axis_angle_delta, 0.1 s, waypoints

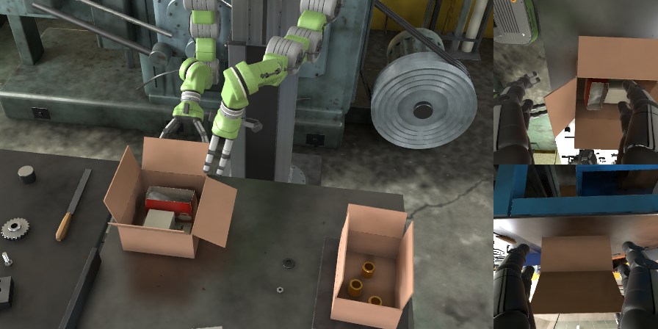R 533 -179 81, 82 0 -57, 0 100 0, 126, tips 18 -74 147, 18 74 147, -18 74 146, -18 -74 147. L 656 -47 203, -1 -26 -97, 100 1 -1, 126, tips 18 74 146, 18 -74 147, -18 -74 147, -18 74 147. Camera 1769 180 1243, -71 -9 -69, -14 99 1

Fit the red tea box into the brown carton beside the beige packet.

right position: 0.0 0.0 0.0; rotation: 0.40 0.90 0.14 0.5; thumb: 0.0 0.1 0.0; index: 0.0 0.0 0.0; middle: 0.0 0.0 0.0; ring: 0.0 0.0 0.0
left position: -0.8 4.2 1.0; rotation: 0.99 -0.14 -0.04 0.3; thumb: 0.0 0.0 0.0; index: 0.0 0.0 0.0; middle: 0.0 0.0 0.0; ring: 0.0 0.0 0.0
